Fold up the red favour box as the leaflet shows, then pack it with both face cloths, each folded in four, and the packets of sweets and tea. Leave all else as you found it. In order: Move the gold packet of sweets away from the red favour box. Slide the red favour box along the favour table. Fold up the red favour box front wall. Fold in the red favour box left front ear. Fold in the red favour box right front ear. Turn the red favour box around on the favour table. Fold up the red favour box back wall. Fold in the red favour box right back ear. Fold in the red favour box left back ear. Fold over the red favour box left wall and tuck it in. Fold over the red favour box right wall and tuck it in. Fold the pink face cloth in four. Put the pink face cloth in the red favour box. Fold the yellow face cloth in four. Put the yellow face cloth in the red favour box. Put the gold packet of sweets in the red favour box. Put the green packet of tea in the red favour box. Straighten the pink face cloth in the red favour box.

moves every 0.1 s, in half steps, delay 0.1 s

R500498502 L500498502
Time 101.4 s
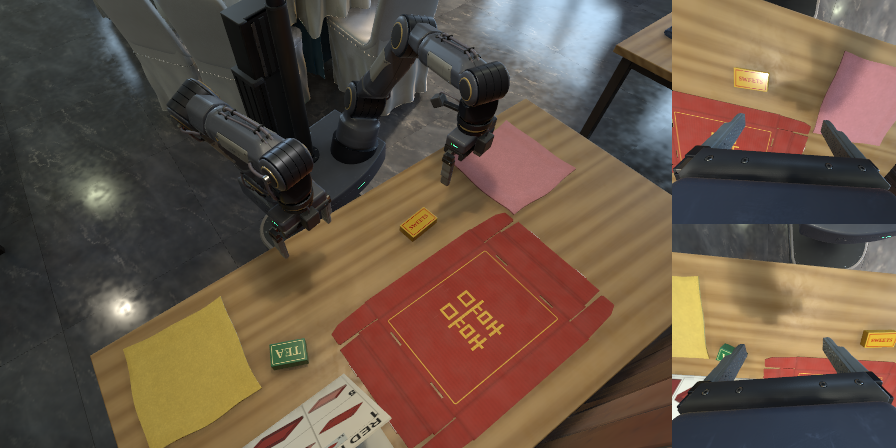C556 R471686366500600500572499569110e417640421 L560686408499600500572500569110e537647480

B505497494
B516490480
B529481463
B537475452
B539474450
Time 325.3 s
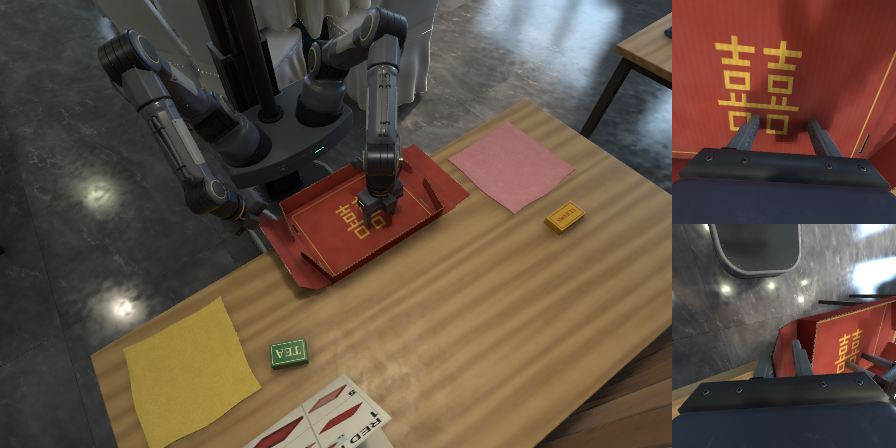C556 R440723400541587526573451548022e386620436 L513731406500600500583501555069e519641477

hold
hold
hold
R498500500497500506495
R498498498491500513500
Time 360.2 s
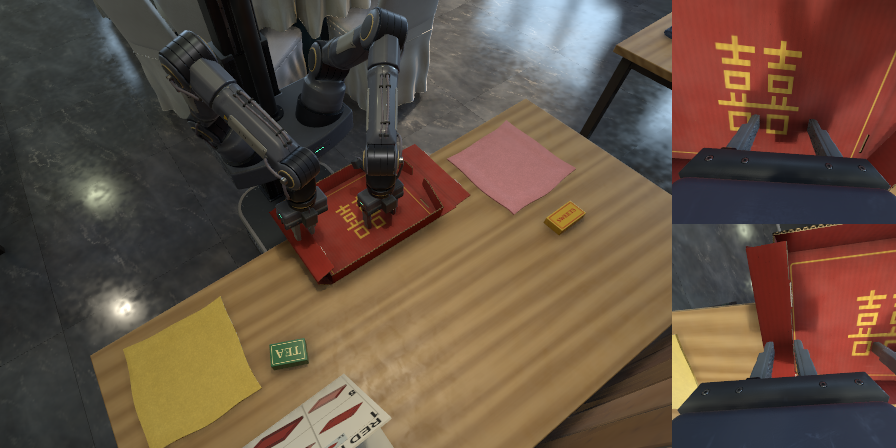C556 R465716386492600495583510554028e417623434 L513731406500600500584501555069e519641477

R498512500
R498512500
R500514500
R498514500
R500500500
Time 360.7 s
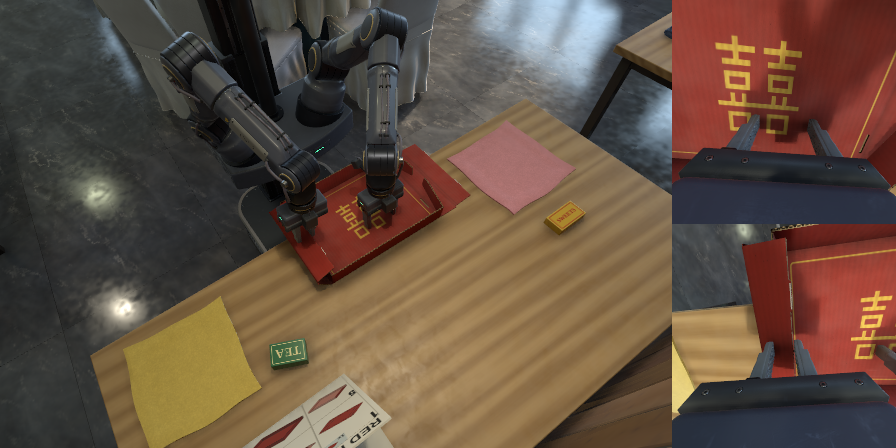C556 R465718386492600494583510554028e418623434 L513731406500600500584501555069e518641477

hold
hold
hold
hold
hold
R498488500503500494506
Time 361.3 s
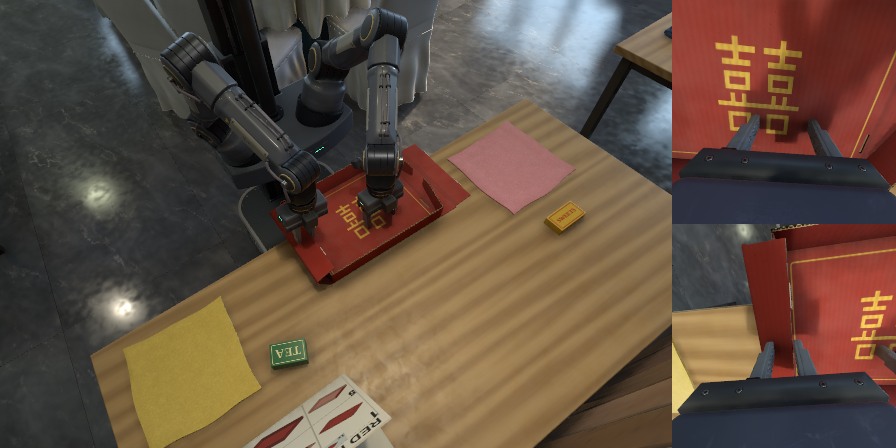C556 R465718386492600495583510554028e418623434 L513731406500600500584501555069e519641477

R496476498507500487515
R492468497512500481500 L500522502
R492472497516500476523
R490482495518500472500
R487494493519500470508
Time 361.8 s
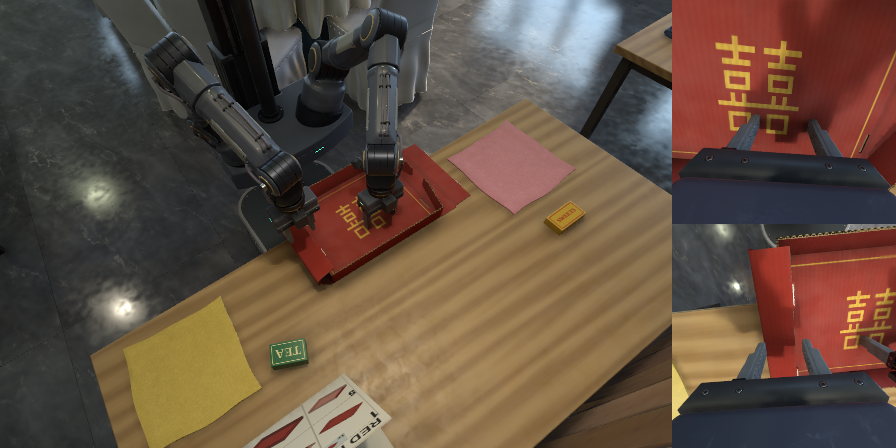C556 R463713385506600504584493554051e410622433 L513731406500600500584501555069e519641477

R485500491519500470500
R487500491519500470509
R487500493519500470500
R487500493519500470503
R494506497518500472500
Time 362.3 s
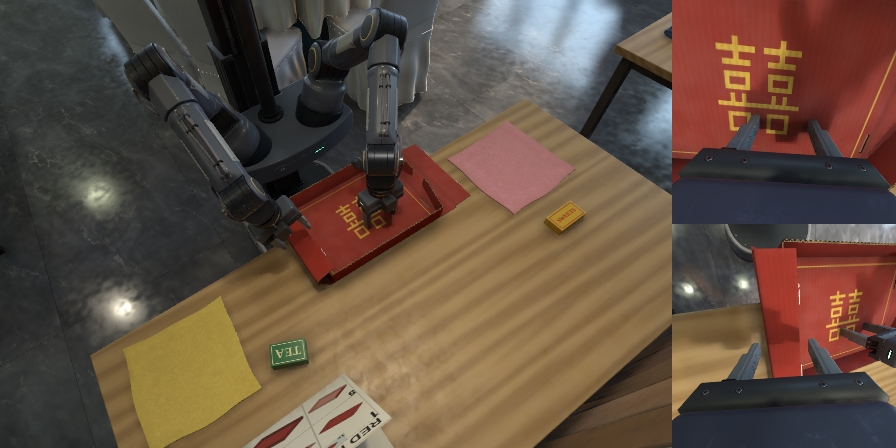C556 R460713383532593520577462551071e400624428 L513731406500600500584501555069e519641477

R502516502518500474500
R507528507516500476500
R509530509514500479500
R507528509510500481500
R505518506509500487505
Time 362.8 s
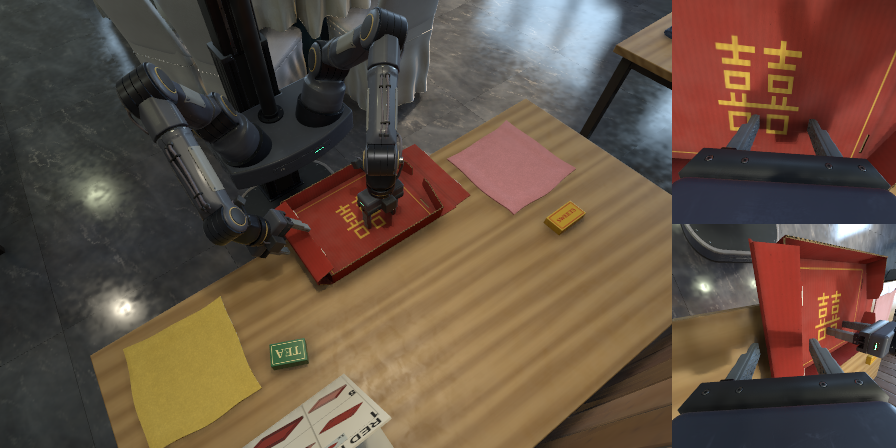C556 R461718383551580533567440544071e396629421 L513731406500600500584501555069e519641477

R500510504505500493500
hold
hold
R500498500500500500505
R500498500500500500497
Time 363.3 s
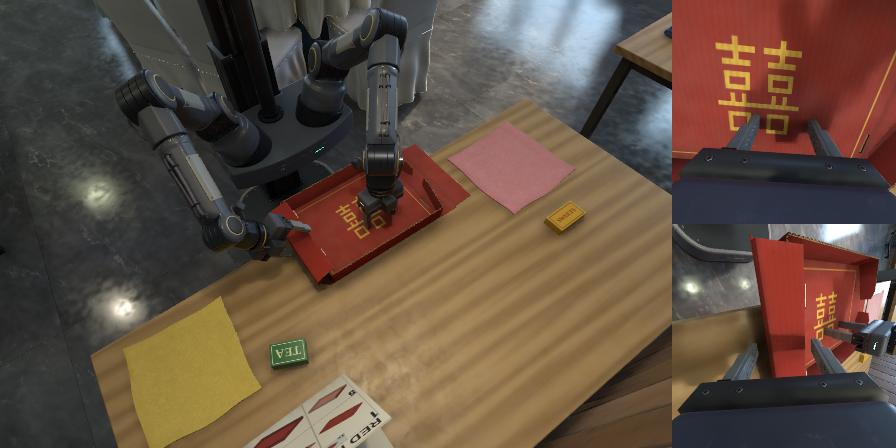C556 R461720384554577535564436542076e395631418 L513731406500600500584501555069e519641477

hold
hold
R502500504498500500487
R507502505498500502500
R509502507496500504492
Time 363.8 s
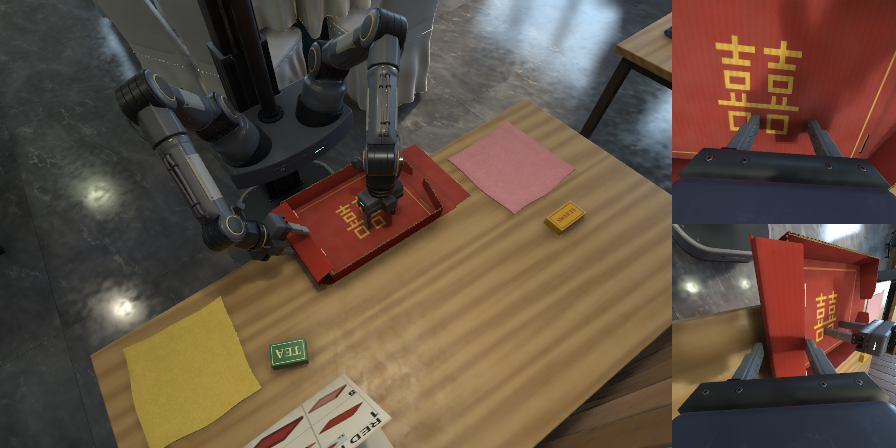C556 R461720384554577534564436542060e395631418 L513731406500600500584501555069e519641477

R509504507497500506500
R507502505495500509500
R507502505493500511500
R509502507493500511500
R507502507493500511500
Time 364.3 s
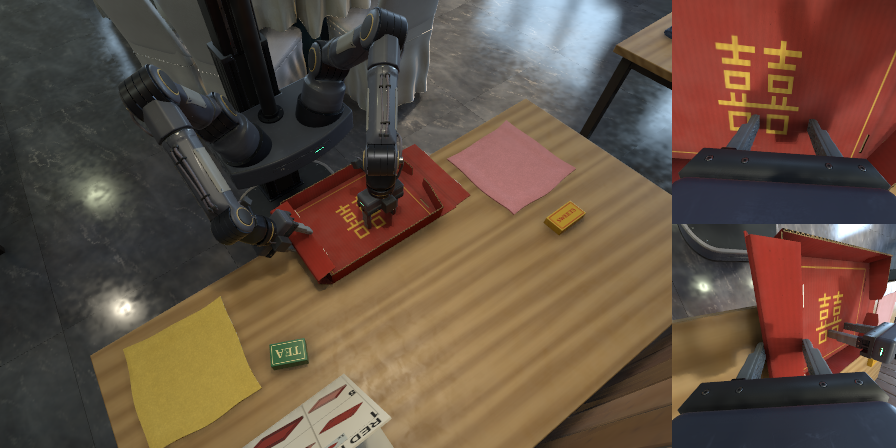C556 R463721385549582531568442545052e397630420 L513731406500600500584501555069e519641477

R507502505491500513503
R507500505489500515500
R507500505489500515497
R507500505489500515500
R507500505489500517500
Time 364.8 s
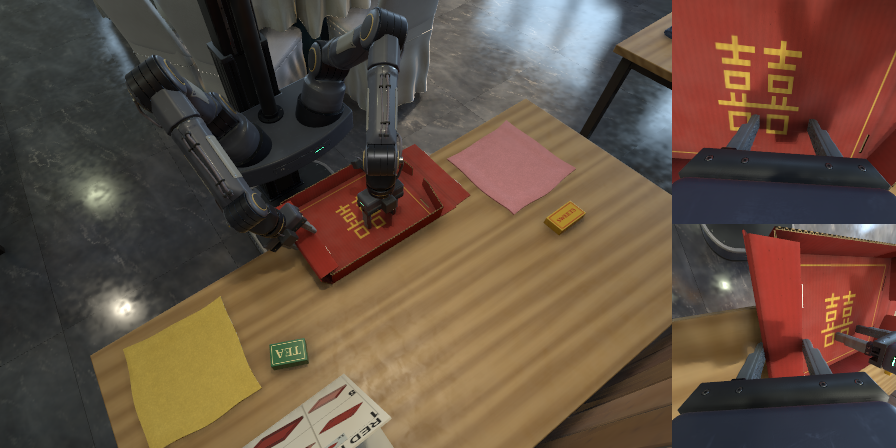C556 R465721386538589524574455549055e401627423 L513731406500600500584501555069e519641477

R509500505489500517500
R509498505489500517500
R509498505487500517495
R509498505488500519500
R507500505488500519500
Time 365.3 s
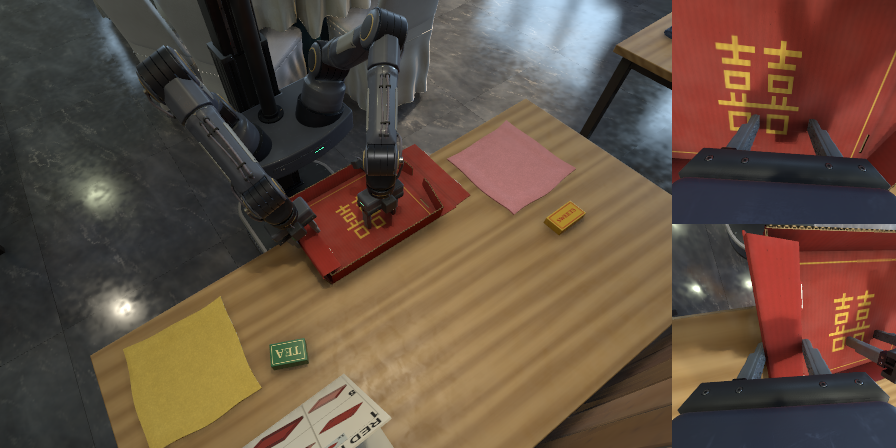C556 R466722387524596515580472552051e406625427 L513731406500600500584500555069e519641477

R506500503488500519505
R506500503486500519500
R506502503486500521504
R504504504486500521500
R502506504486500521506
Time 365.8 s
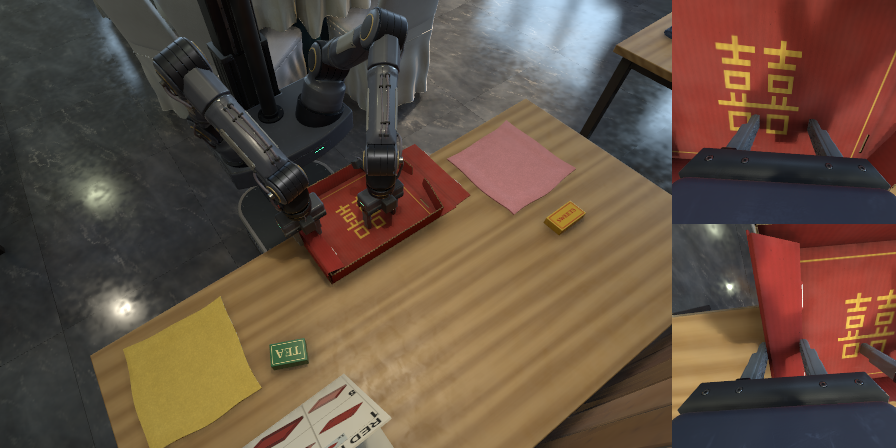C556 R467722388505600503584494554044e414624431 L513731406500600500584501555069e519641477

R502510502489500515500
R500512500493500511514
R498514498495500509494
R498514500
R498514500
